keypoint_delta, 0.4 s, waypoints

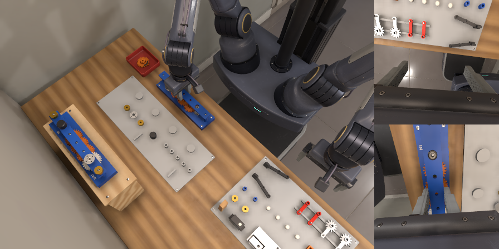R -53 919 527, 0 100 0, -74 0 -67, 27. L 323 821 214, 0 100 0, -70 0 71, 110. Base. Camera 990, -4 91 41, 100 4 0

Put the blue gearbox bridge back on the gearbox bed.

R500504500495500496505500504 L500500500500500500500500500
